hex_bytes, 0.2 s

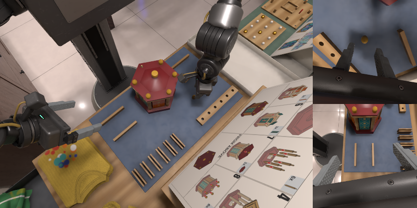R -208 435 135, 50 74 45, 78 -15 -61, 109. L 164 624 300, 0 100 1, 5 -1 100, 42. Base. Camera 703, -1 93 36, 100 1 0

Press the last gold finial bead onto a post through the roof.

80080080080080080003280D8078BB8008008009F1800800800
